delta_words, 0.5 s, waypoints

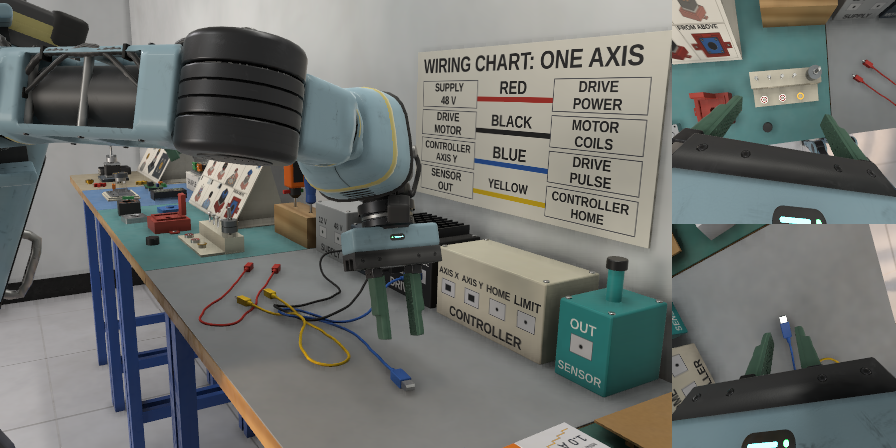R 76 280 690, 11 94 -32, -95 0 -31, 31. L -358 137 1365, 41 91 8, 18 0 -98, 110. Base. Camera 350, 0 22 98, 100 0 0

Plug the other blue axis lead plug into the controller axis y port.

R down 55 away 2 ccw 1 L right 0
